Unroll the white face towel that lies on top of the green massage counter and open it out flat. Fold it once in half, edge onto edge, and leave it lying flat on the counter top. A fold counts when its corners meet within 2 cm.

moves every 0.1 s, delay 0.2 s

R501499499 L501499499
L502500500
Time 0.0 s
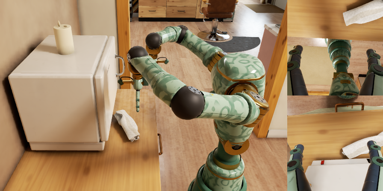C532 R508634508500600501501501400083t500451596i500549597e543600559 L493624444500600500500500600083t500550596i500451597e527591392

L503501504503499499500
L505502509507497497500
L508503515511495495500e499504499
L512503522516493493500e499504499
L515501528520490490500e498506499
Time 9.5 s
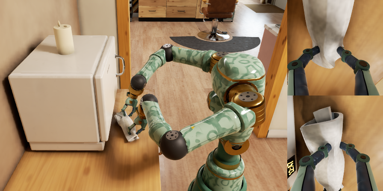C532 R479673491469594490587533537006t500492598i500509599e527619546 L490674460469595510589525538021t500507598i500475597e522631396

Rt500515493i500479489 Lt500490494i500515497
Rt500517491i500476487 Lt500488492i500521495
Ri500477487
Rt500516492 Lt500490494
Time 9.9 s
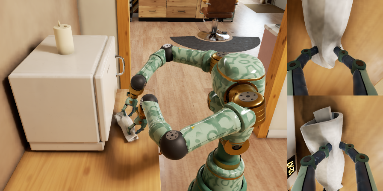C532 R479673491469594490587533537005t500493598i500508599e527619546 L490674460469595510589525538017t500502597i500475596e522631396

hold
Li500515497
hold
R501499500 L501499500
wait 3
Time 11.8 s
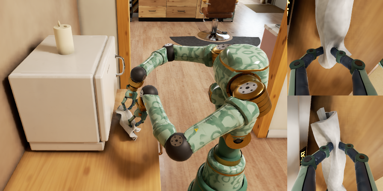C532 R478663491469594490587533537003t500494598i500507598e530618546 L490663460469595510589525538006t500499595i500482596e526635399

hold
Li500515495
hold
hold
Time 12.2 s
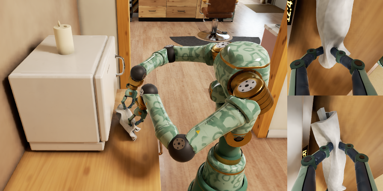C532 R478662491469595490587533537003t500494598i500507598e530620546 L489662460469595510589525538006t500499596i500482596e529639401

R503468500500499500500 L504468499
R507440500 L507439500e482464500
R512443500 L511442500e482455495
R516459499499501498500 L515459498500501499500e488461492
R525475495499503493500 L523476494499503494500e495471489
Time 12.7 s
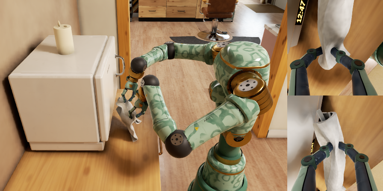C532 R480650491469595489587533538003t500494598i500507598e530614547 L491649461469595510589525538006t500499596i500482596e525632401

R536487492499505488500 L531487490498505489500e499476487
R548492488498508481500 L541492486498509483500e503477481
R556494485499511476500 L547494483499511478500e507477476
R557495483500511474500 L548495482500511476500e509484478
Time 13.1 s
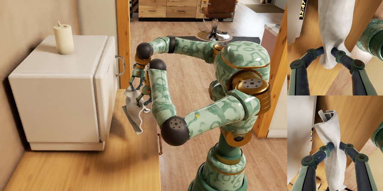C532 R490638490478597489591524534003t500494598i500507598e530609548 L500637458478597510593518533006t500499596i500482596e522618396

R554496485500511475500 L545497482500511477500t500489494e509496483
R543497489501509480500 L536498486501509482500
R531500492501506487500 L525500491501506488500
R518512496500503493500 L515511496500503494500
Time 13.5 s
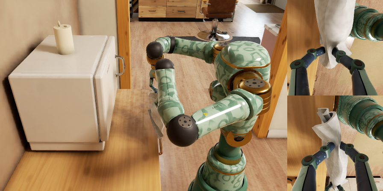C532 R515636483512599490598490518003t500495598i500508599e529608546 L521636451512599510597486517006t500499596i500483596e526611387

R508525499 L508525499500501498500
R504538500 L504538500
R503546500 L503546500
R501542500 L501542500
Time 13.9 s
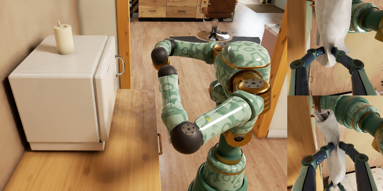C532 R523641482524596489597477512003t500495597i500508599e529612546 L528641449524597510596475512005t500499596i500483596e528615384

R498533500500500501500 L499533500500500501500
R488523500500498505500 L490523500500498504500
R476515499500496508500 L481515500499496507500
R467510499499495511500 L474510501499495510500
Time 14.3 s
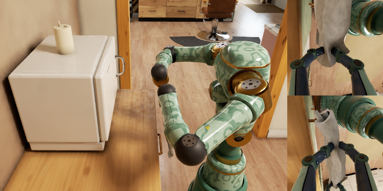C532 R523659481524596489597477513003t500495597i500508599e531621546 L528659449524597510596475512005t500499596i500483596e532625383

R462509499499494512500 L470508501500494511500
R465508500500494511500 L473508501500494509500i500515495
R470508499500494509500e493498491 L477509501499494507500
R473509499500494508500 L480509501500494507500
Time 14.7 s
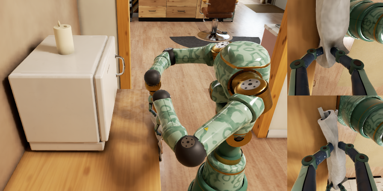C532 R510665481511599490598492520003t500495598i500508599e530623544 L517664449510599511597488519005t500498596i500482596e532626384

R474509499499494507500 L482509501500494506500
R475508499500494507500 L483508501500494505500
R476508498500494507500 L483508502500494505500
R477508498500494506500 L484508502500494505500
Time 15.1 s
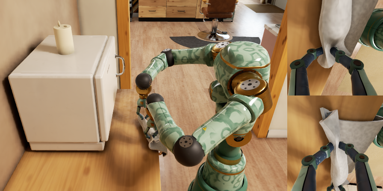C532 R496669480500599489596503529003t500495598i500508599e528623540 L507669449499599510596498528005t500498596i500482596e531627386

R479508498500494505500 L487507502501494504500
R487505500 L493504501
L498501500500499501500
hold
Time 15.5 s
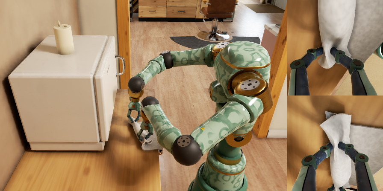C532 R486672480492599489592511538003t500494598i500507598e525624536 L500672450492599510593504537005t500498596i500482596e530629389

hold
R501500500
hold
R500500500t500513493i500481490 L500500500t500493495i500514496
R498500500t500502496i500493495 L498500500t500505499i500507498
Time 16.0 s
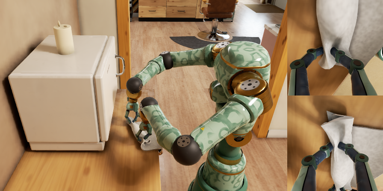C532 R484673479492599489592512538003t500494598i500507598e525624535 L499673450491599510593504537005t500498596i500482596e530629389

R497499500t500490498i500508498 L496499500t500520501i500499500
R498499500t500487498i500513499 L497499500t500523501i500496501
R499498500t500487499i500515500 L498498500t500522500i500494501
R499497500i500514500 L499497500t500516499
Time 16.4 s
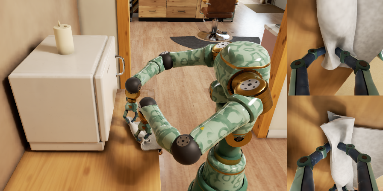C532 R483673479492599489592512538010t500488597i500509596e525624534 L497673450491599510593504537015t500508596i500483596e530629389

R500494500t500498500i500511500 L500494500t500506499i500498500
R501488500 L501488500t500499500
R502480501i500503500 L502480500
R503473501i500497500 L502473500
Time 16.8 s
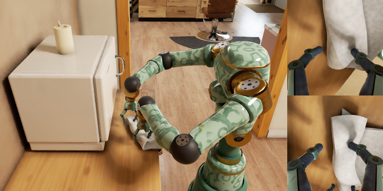C532 R482671479492599489592512538035t500478596i500523596e524623534 L497671450491599510593504537038t500527596i500478597e529629389

R516476504501507503500i500495500 L508476498497506504500t500498500
R539488510503518508500 L517488494493517511500
R556497515503525514500 L526497491489522517500
R563501515501525519500 L531500491488522521500
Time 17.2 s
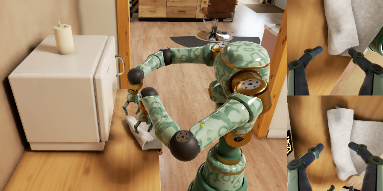C532 R487662481487599491594515531033t500479596i500522596e525619537 L499662449487599508595510530034t500523596i500478597e528625388

R557506511499519523500 L531506493490516525500
R543514504499509527500 L527514496494507528500
R529523500499502530500e511524500 L524523499499501530500e508522503
R520531499500500533500e511530495 L521532500501500532500e510529507
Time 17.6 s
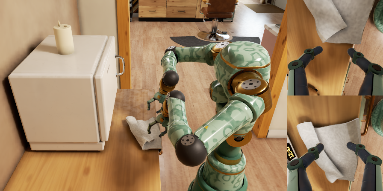C532 R511664487456590500590544502031t500479596i500521596e534623549 L511663446456590500590544500034t500522596i500478597e532625383

R515530499500500530500 L518531501501500530500e511532509
R509517499499500518500 L511517501501500518500
hold
hold
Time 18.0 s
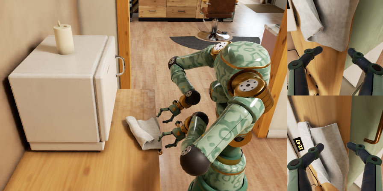C532 R518675487423564500564577500031t500479596i500521596e539635548 L519675446423563500563577500034t500522596i500478597e536637386

R500499499
hold
Rt500497500i500503500 Lt500503500i500497500
Rt500488500i500512500 L501500500500500499500t500512500i500488500
R501500500500500501500 L501502500500500498500
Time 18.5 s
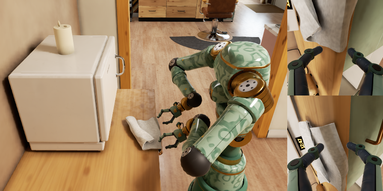C532 R518676487421562499562579500031t500479596i500521596e540637547 L518675446421562500562579500034t500522596i500478597e537638387

R501500500500500502500 L501503499500500497500
R501500501i500504500 L501504499500500496500
R500501501500500501500 L500505500500500497500
R500501500500500502500 L500506500500500498500
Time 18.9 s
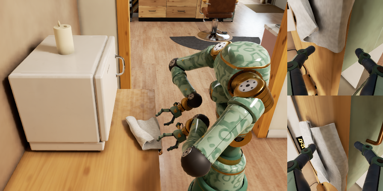C532 R518676487420560499560580500053t500468596i500531597e540637547 L519677446424565500565576500056t500534596i500467597e537638386

R500501500 L500507500
R500502500 L501508500
R498503500500500501500 L500510500
R495503499500500502500 L498512500
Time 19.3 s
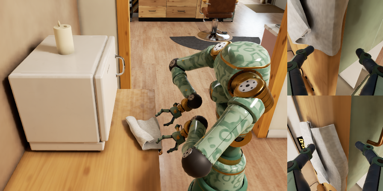C532 R518676487419559499559581500054t500467596i500532597e541638547 L518680446425567500567575501057t500534596i500466597e537639386

R494503500 L496509500
R494501500 L496505500
R494500500 L494502500
R494500500 L491500500
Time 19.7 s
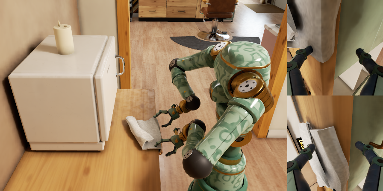C532 R515678487418558499558582500054t500467596i500532597e541638547 L517684446425567500567575501058t500534596i500466597e538640386

R495500500 L490500500e495493501
R495499500 L490500500
R495499500 L493499500i500503500
R496499500 L497498499
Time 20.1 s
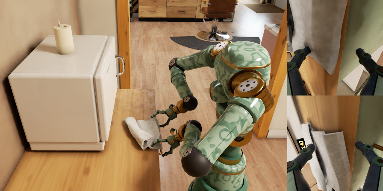C532 R513678487418558499558582500054t500467596i500532597e540637547 L513684446425567500567575500059t500534596i500464596e537639386

L500496499500500502500
L501493500500500505500i500503501
L502489500500500507500i500501500
L502487500500500508500
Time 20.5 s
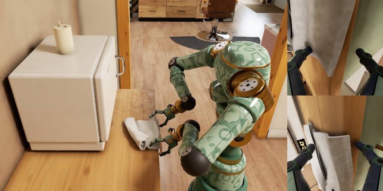C532 R511678487418558499558582500054t500467596i500532597e540636547 L511683446424565500565576500057t500534596i500466596e537638386

L502490500500500506500i500499500
L502495500500500503500
hold
L501500500
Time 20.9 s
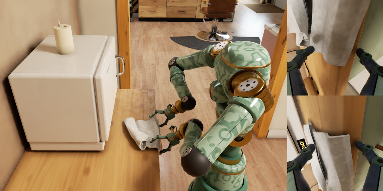C532 R511678487418558499558582500054t500467596i500532597e540636547 L511679446418558500558582500057t500534596i500467597e537638386

Rt500503500i500497500 Lt500498500i500503500
R502500500t500513500i500488500 L502500500t500488500i500512500
R503501500i500488500 L503500500i500512500
R504501500t500509500i500488500 L504500500i500512500
R504501499i500495500 L504500500t500496500i500512500
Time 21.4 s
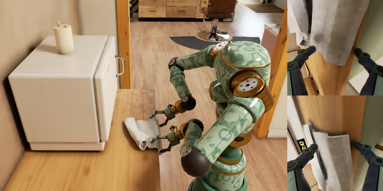C532 R511678487418558499558582500042t500474596i500527597e540636547 L512679446418557500557582500047t500529596i500471597e537638386

R504501499t500507498i500488497 L504500500t500496500i500505500
R503501500t500509498i500488497 L504500500t500496500i500505500
R503501500t500510497i500487496 L503500500t500495500i500503500
R503501500t500506499i500492498 L502500500t500495500
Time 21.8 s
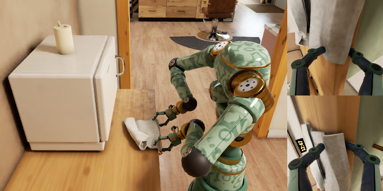C532 R513679487418558499558582500023t500482596i500516596e540637547 L513680446418557500557582500028t500521596i500482597e537639386

R502501500t500504500i500494499 L502501500i500505499
R501501500t500503500i500496499 Lt500483493i500525487
R501501500t500503500i500496500 Lt500474485i500536474
R501501500t500504499i500495499 L501500500t500480490i500528482
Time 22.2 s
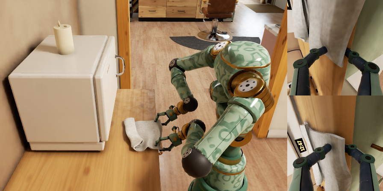C532 R513680487418558499558582500007t500490594i500508594e540638547 L514680446418557500557582500013t500513595i500489595e538639387

R501502500 L501502499t500492497i500517492
R501502500 Lt500497499i500511496
R501502500t500504499i500498500 L501503499t500500501i500508498
Rt500503500i500500501 L501503500t500501501i500505500
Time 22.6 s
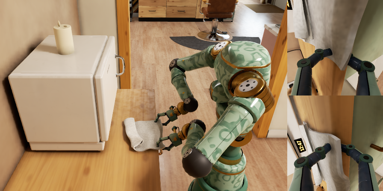C532 R514680487418558499558582500006t500490595i500506594e541638547 L514680446418557500557582501003t500507593i500493594e538639387

R500502500t500502500i500502502 Lt500502501i500503500
Ri500503502 Li500503501
Rt500498501i500507503 Lt500502501i500503501
Rt500496501i500510502 Lt500502501i500502501
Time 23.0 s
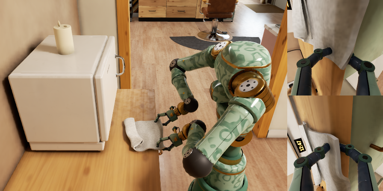C532 R514680487418557499557582500007t500489596i500506595e541638547 L514680446418557500557582500007t500509595i500491595e538640387

Rt500496501i500508501 Lt500502501
Rt500497500i500504500
Rt500499500
L501499500i500503500
